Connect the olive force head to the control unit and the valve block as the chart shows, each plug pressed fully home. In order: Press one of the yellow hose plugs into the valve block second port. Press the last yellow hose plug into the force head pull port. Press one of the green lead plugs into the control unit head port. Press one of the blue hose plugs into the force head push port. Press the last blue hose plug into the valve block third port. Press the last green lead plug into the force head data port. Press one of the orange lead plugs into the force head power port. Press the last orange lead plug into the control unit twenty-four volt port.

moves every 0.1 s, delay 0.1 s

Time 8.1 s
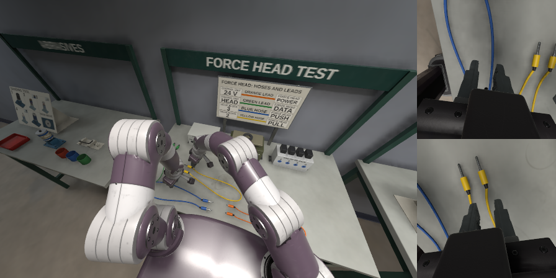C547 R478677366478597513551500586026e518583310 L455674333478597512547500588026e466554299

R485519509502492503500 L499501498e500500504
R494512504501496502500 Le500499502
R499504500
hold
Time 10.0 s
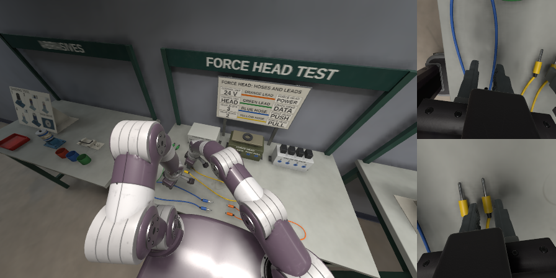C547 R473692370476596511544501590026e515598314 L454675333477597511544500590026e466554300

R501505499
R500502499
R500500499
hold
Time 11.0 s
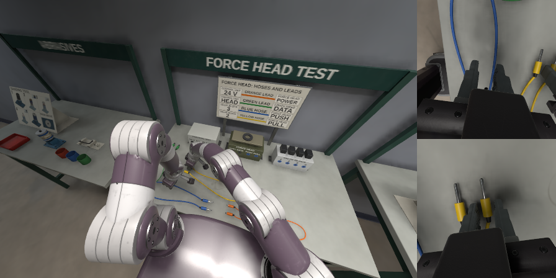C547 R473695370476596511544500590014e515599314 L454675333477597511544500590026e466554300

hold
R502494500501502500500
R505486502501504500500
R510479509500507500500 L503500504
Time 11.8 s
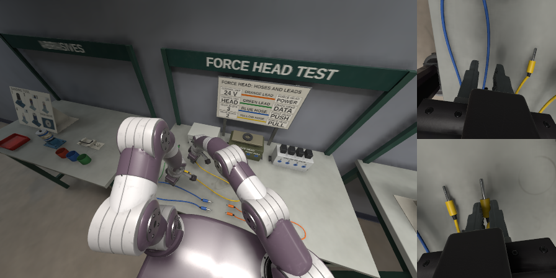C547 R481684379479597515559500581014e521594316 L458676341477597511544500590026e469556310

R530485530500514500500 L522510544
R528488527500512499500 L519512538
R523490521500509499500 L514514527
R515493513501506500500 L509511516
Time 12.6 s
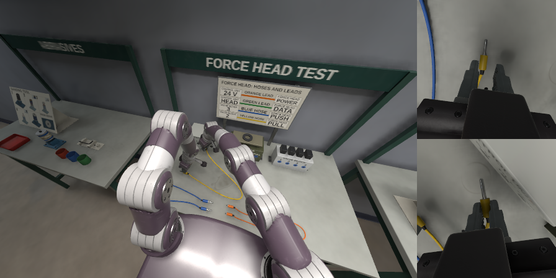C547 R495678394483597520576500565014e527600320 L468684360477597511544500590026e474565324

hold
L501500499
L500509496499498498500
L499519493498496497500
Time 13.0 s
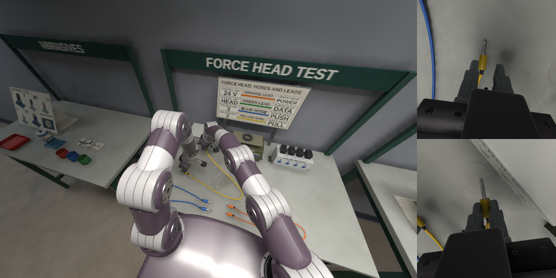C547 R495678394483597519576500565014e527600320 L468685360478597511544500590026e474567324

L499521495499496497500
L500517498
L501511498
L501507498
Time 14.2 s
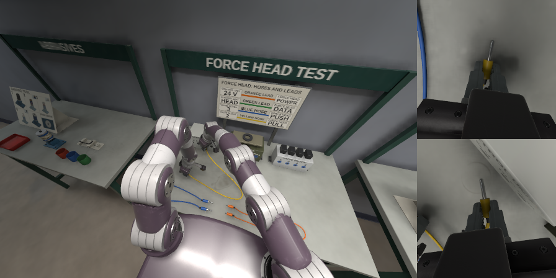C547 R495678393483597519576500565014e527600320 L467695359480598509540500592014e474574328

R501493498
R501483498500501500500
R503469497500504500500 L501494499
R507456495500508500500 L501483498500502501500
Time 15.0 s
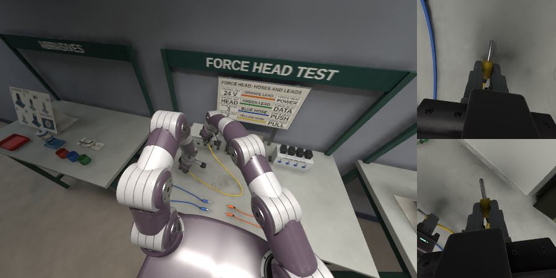C547 R501653390486596524586500551014e532574312 L468680358480597511548500588015e473559319

R531458480500512500500 L513447496500513501500
R535461478500513500500 L516447495500512501500
R539465476500513500500 L521448494500512501500
R541470475500513500500 L525451494500513501500
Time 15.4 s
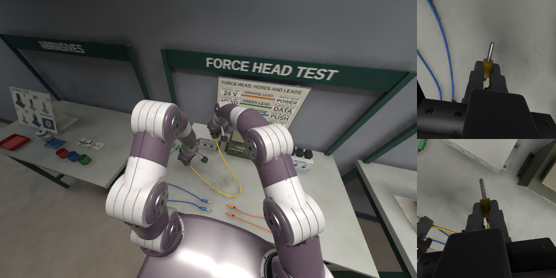C547 R514636382490596527594500534014e539557301 L474658357482597516563499577013e473545304

R544475474500513500500 L529454493500513502500
R547478473500513500500 L533455492500513501500
R548482473500513499500 L538459492500512501500
R549487473500513499500 L542464492500512500500
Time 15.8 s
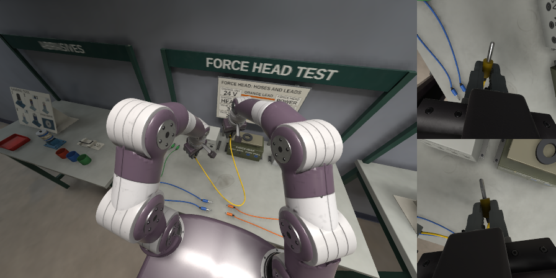C547 R532625372494595530599501516014e548546289 L486638355483596521577500564013e473539292

R549492474500513499500 L546470492500513500500
R550495474500513500500 L550476492500513500500
R551499475500513500500 L552482493500513500500
R552503475500513499500 L555488494501513500500
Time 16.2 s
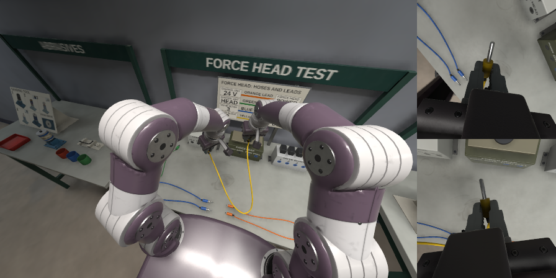C547 R553623361500595532600501498014e555540278 L506627352486596524587500549013e477538290

R551507476500513499500 L556496495501513500500
R551510478501513499500 L556504496501513500500
R550515480501512499500 L554511498501513499500
R549520482500510499500 L554518500501513499500
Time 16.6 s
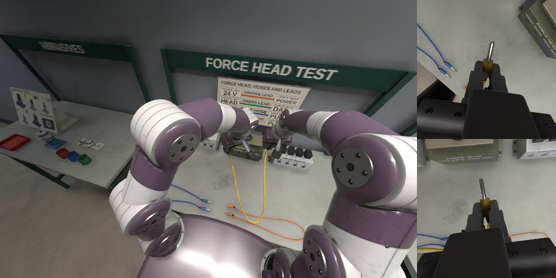C547 R574626352506594533598501479014e560539273 L529626350490596528595501532013e489542294

R547523485500507499500 L550523503501513499500
R545528487 L546529505501513499500
R543532490 L543534507501513499500
R540536493 L539539510502513499500
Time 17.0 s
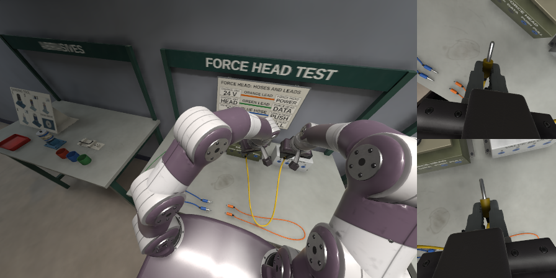C547 R594637346508594532596501472014e568542277 L549637351495595530599501514013e503551301

R537540497 L535542512502514499500
R533543501 L530544513502514499500
R528545505 L526545515501513499500
R524547508 L522547516501513499500
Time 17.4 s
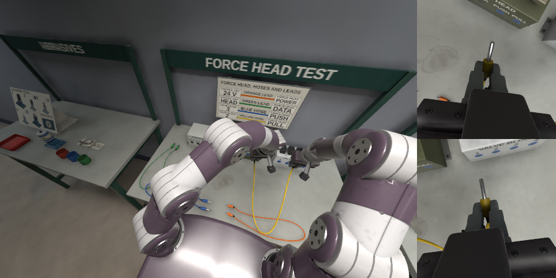C547 R608655346508595532596501471014e579552287 L564655356501595532600501495013e514565307

R520548512 L518549518502513498500
R516549515 L515550519502513498500
R512545515 L511545518502511499500
R508537513 L507537515501508499500
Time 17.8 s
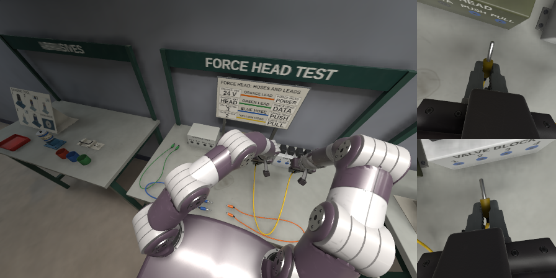C547 R616676351509595531596501471014e588568298 L571676364507594532597501477013e521581315

R504524509 L503524510501504499500
R500510504 L500511504501502499500
hold
R498499499
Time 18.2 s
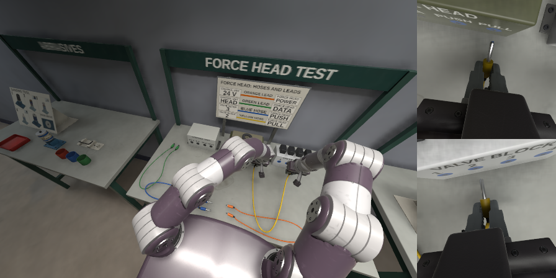C547 R618684354509594532596500471014e589574301 L573684368510594533596500471013e522587317

hold
hold
hold
R498499500 L498499500
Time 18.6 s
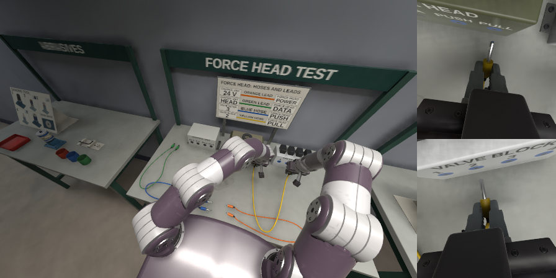C547 R618685354509594532596500471014e590574301 L573684368510594533596500471013e522587317

hold
hold
hold
L499507500
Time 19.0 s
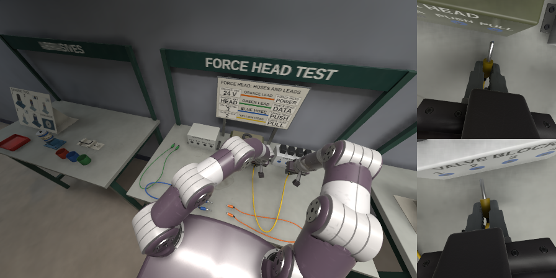C547 R618685354509594532596500471014e590574301 L573684368510594533596500471013e522587317

L499515501
L500518502
L500517502
L499514500
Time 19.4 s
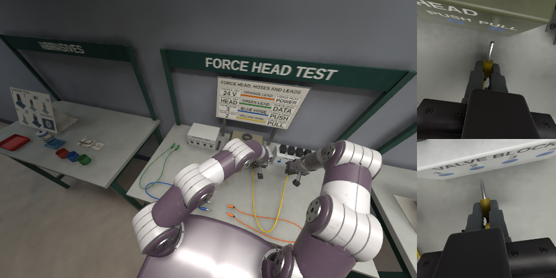C547 R618685354509594532596500471014e589574301 L573691369510594533596500471013e523593318

L498511499
L498509498
L498508498
hold
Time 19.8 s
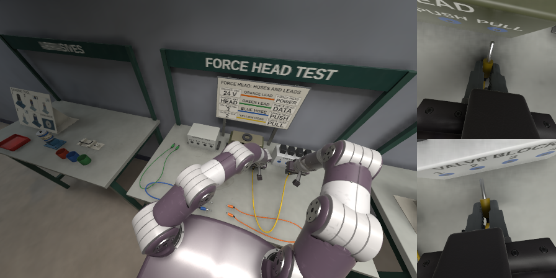C547 R618685355509594532596500471014e590574301 L574694369510594533596500471013e524595319

hold
hold
hold
hold
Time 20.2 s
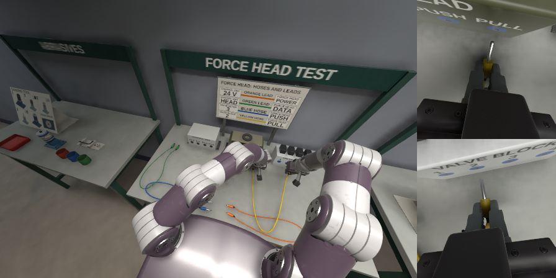C547 R618685355509594532596500471014e590574302 L574694369510594533596500471013e524595319

L497504499499500500510
L497503499499500500508
L497503499
hold
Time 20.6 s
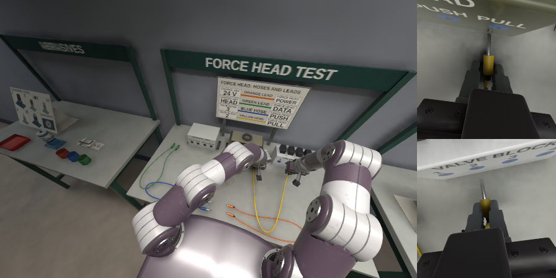C547 R618685354509594532596500471014e589574301 L573695369510594532596500471021e524596319

hold
hold
hold
hold
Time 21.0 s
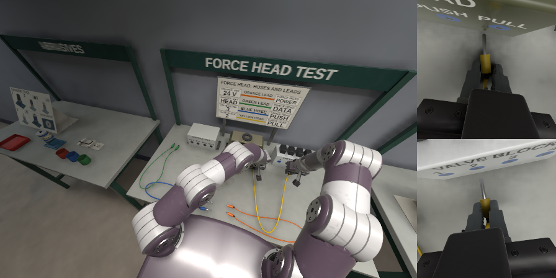C547 R618684354509594532596500471014e589574301 L573695369510594532596500471021e524596319

hold
hold
L499498498
hold
hold
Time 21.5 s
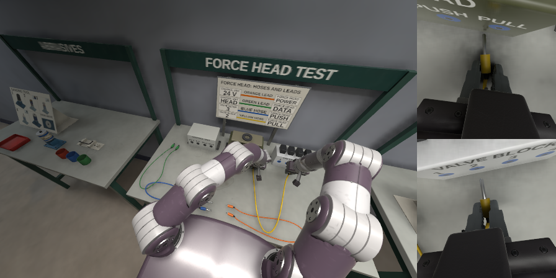C547 R618685354509594532596500471014e589574301 L573695369510594532596500471021e524595319

hold
L498499503501492500500
L499499506501486500500
L499499504500490500500
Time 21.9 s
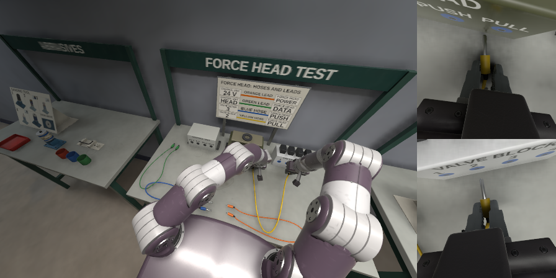C547 R618685354509594532596500471014e590574301 L573695370507594534598500481021e525597319

hold
hold
L499499500500500500478
L499499500
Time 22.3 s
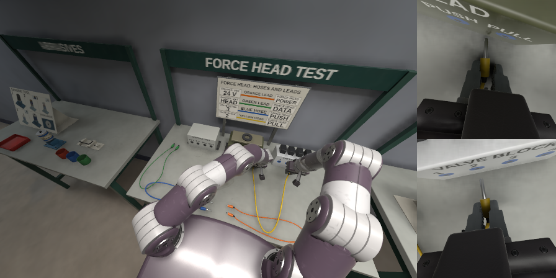C547 R618685354509594532596500471014e589574301 L573695370505594534599500484016e525598319

hold
hold
L498498499
L498493497
L498487496501501500500
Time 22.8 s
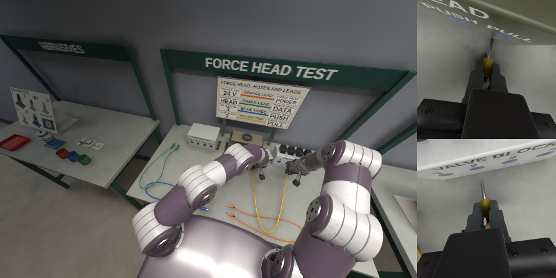C547 R618685354509594532596500471014e589574301 L573694370505594534599500484013e524597319

L498481494503504500500
L498477492505507499500
L498479493505509499500
L498486494504508499500
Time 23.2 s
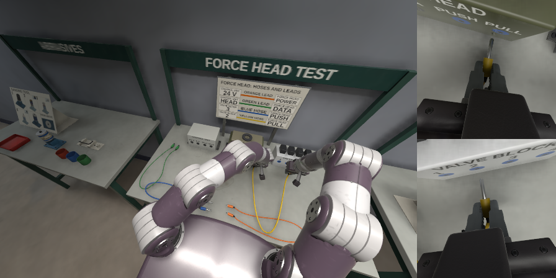C547 R618685354509594532596500471014e589574301 L573686368509592538597500477013e523588315

L499493497
hold
hold
hold
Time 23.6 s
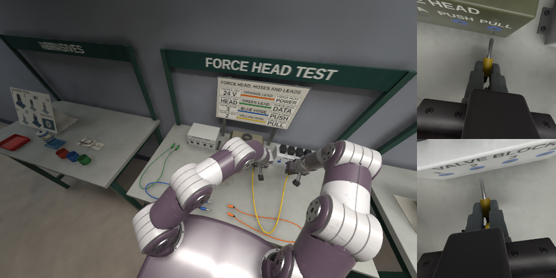C547 R618685354509594532596500471014e589574301 L573684367512591540596500472013e522586315

R498499502 L500498501
R498499506501499499500 L501498503499499500500
R499499507 L501499506
R501499507 L501499507
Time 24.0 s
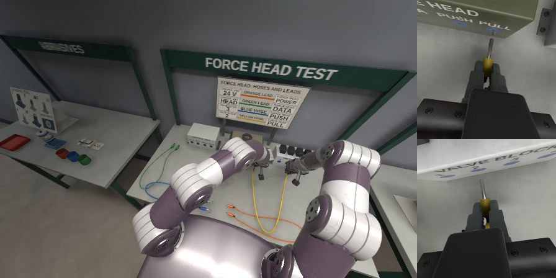C547 R618685356510594532596500472014e589575302 L573684368511591539596500473013e522587316

R502498507500500500500 L501499507
R501498507 L501498507
R500498504 L500499504
hold
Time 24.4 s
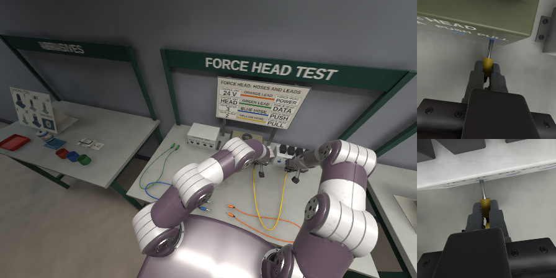C547 R619685359509594532596500472014e589576304 L574684372511591539596500473013e522589317

hold
hold
hold
hold
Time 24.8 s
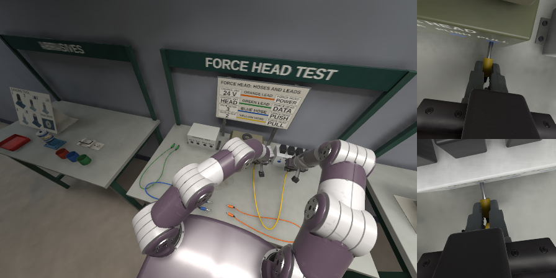C547 R619685359510594532596500472014e589576303 L574684372511591539596500473013e522589317

hold
hold
R500498504 L500499505
R502498509 L502499510
R503498513 L502499512
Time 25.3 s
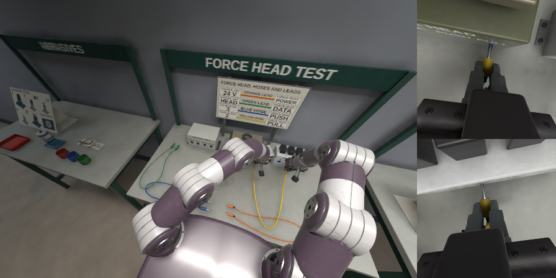C547 R619685361509594532596500472014e590577305 L575684374511592539596500473013e523590318

R503498515 L503499515
R504498516 L503499516
R504499516 L503499517
R504499516 L503499516
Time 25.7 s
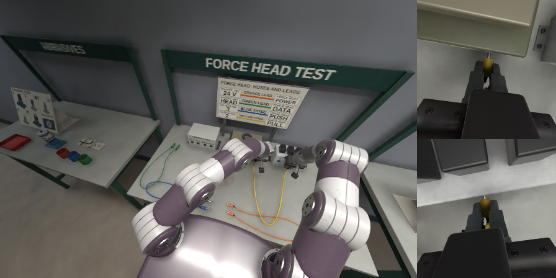C546 R621685366509595531596500472014e591580309 L576684379511592538596500472013e523594323

L502499510
R500499503 L499499502
R499498497 L498499498
R498498497 L498499497
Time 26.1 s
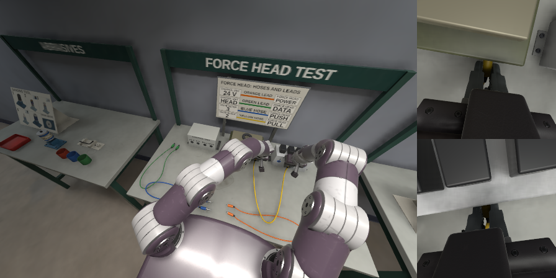C547 R621685366509594532596500472014e590579307 L576684378511592538596500472013e523593321

R498498497
hold
hold
R498498498500500500513 L497499498500500500513
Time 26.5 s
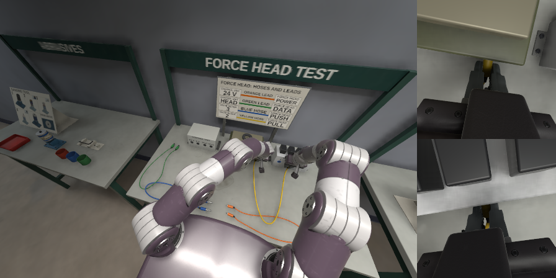C547 R620685365510594533596500472014e590579305 L576684377512591539596500472013e522592319

R498496498 L497497498
R498487496 L498487497
R498475494 L498476495
R496464488 L496464488
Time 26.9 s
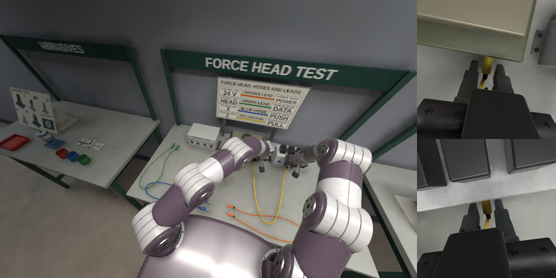C547 R620680364509594533596500472027e589575304 L576679376512591539596500472026e522588319

R494458482 L493459482
R492467479 L492467478
R492482480 L493482480500499501500
R495492487 L496492488
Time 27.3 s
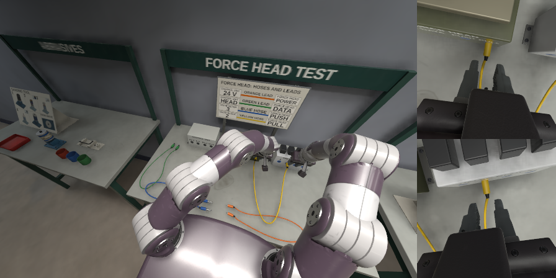C547 R618667357510594533596500472027e586563297 L574666369512591540596500473026e519576313

L498498496
hold
hold
B501501500
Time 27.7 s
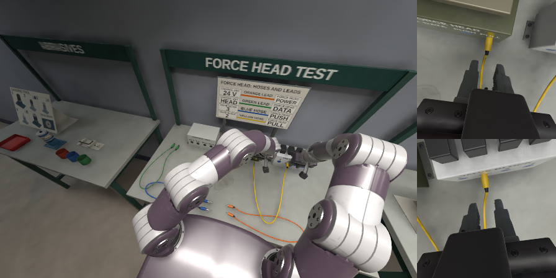C547 R618666355509594532596500472027e585562295 L573666368511591539596500473026e518575312

B503509500
B508523500
L496499501 B513537500
B517544500
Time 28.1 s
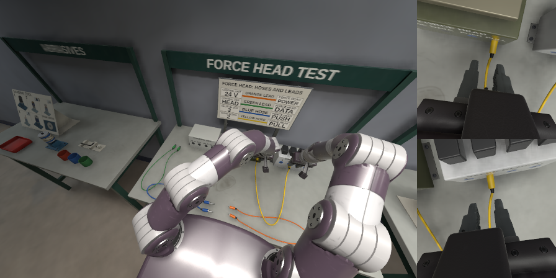C546 R616666356509594533596501472027e582562298 L572666369510591540596501473026e516575314

B516543500
B512534500
B506518500
R505499494
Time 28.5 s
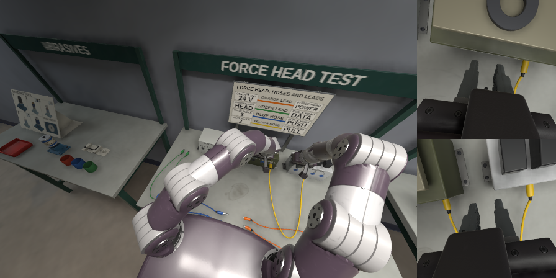C547 R619666354510594532596499472027e588562293 L574666367511591539596500473026e521575310

hold
hold
hold
hold
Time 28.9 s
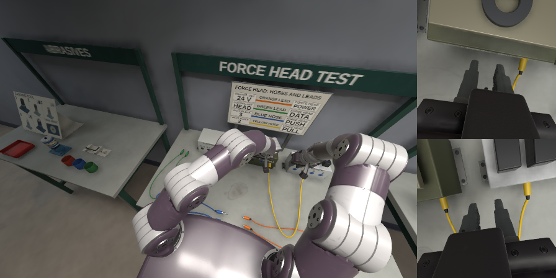C547 R617666356509594533596500472027e585562296 L573666368510591539596501473026e518575313

hold
hold
hold
hold
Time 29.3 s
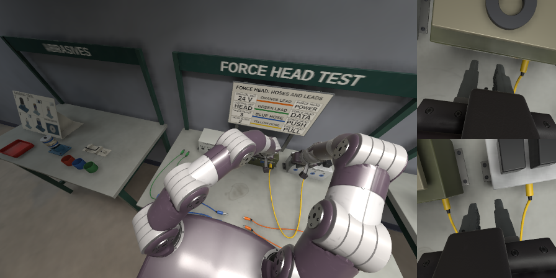C547 R618666355509594532596500472027e585562296 L573666368511591539596500473026e519575312

hold
R486498499501500502500 L487499503499500500500
R473497497503500505500 L475500506
R457496495505500510500 L461500510497501501500
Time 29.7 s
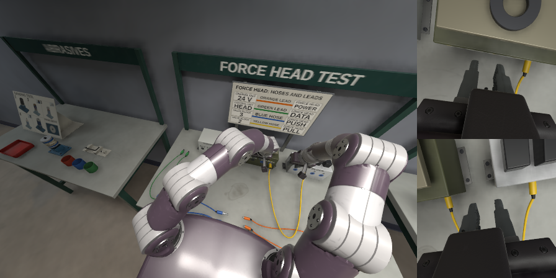C547 R612666355506594534596504472027e583561294 L568666369511592538596500473026e516573313

R446495494507500515500 L451500513495501501500
R440495494508500517500 L447501514494500502500
R439495495508500517500 L446502514494500502500
R440494494508500517500 L446502514494501502500
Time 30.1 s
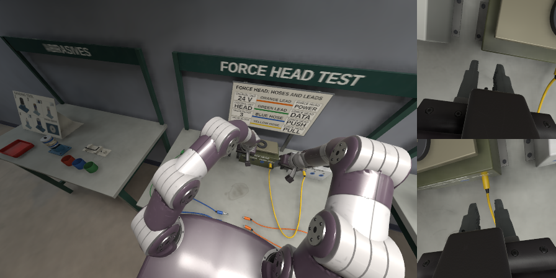C547 R589665353487589543592527472027e577558289 L548667376509595531596500472026e505567319

R440494494508500518500 L447503514494501502500
R440494494508501518500 L446503515494500502500
R440494493508501517500 L447504514494500502500
R440493493508501517500 L447504514495501502500
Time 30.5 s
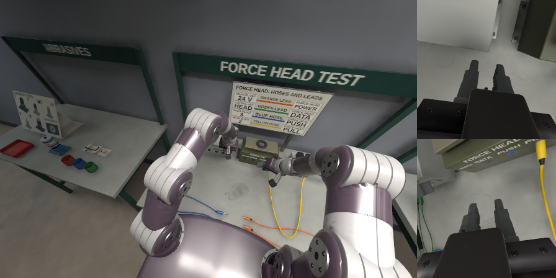C547 R565663350468578553582551475027e569560283 L525669382508597522596499471026e494565326

R441493493507501518500 L447504514495501502500
R440493493507501518500 L446504515494500503500
R443493493507501517500e484509499 L447505514494500503500
R452494494506501514500e486507502 L447507514495501502500
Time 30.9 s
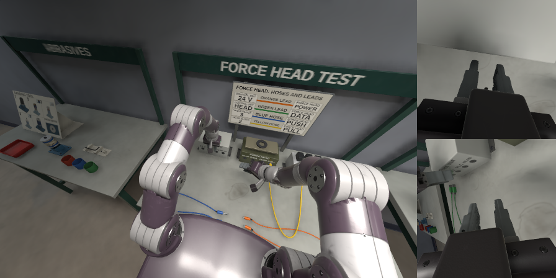C547 R540661348452563561567571479027e561563280 L503671389505599514595499470026e483567332

R465495495505500510500e489505503 L448508514495501502500
R480497496 L448510514495501503500
L450511514495500503500
R500499499500500501500 L450515514495500503500
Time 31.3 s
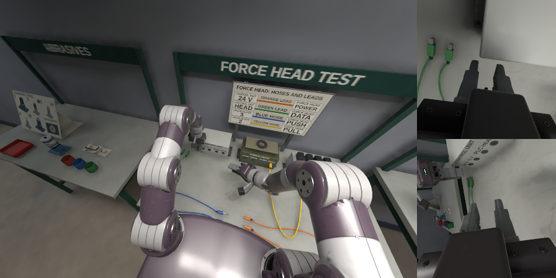C547 R531659346447556564561577482027e559564280 L481675395503600506595499468026e472572339

L453518513495501503500
R500499499 L464521509496501502500
L478520505498500502500
L491513502
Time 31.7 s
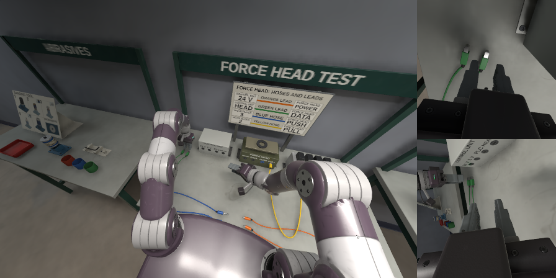C547 R531659346447556564560578482027e559564280 L466684400501600500595499468026e464583345

L498504500
hold
hold
hold
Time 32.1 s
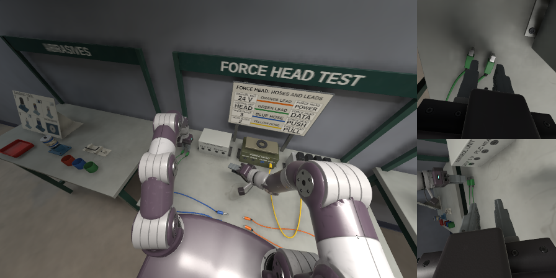C547 R531659346447556564560578482027e559564280 L465685400500600500595500468026e464584346

hold
R501500499 L501499499
L502499499
hold
hold
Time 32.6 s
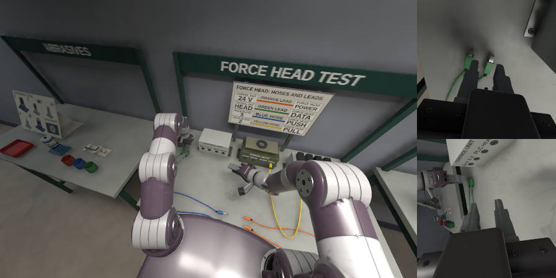C547 R531660346447556564560578482027e559564281 L466685400500600500595500468026e464584346

hold
L505510505
L510520510
L508522507
L503517503
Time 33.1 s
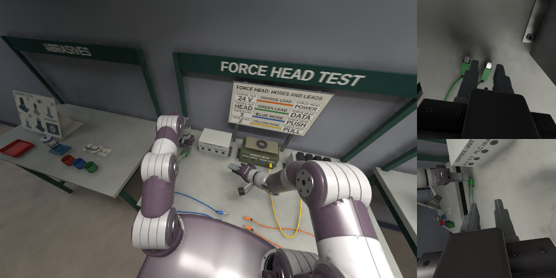C547 R531660346447556564560578482027e559564281 L468691403500600500595500468026e466591348

L501512499
L500507499
L500503499
L500501499
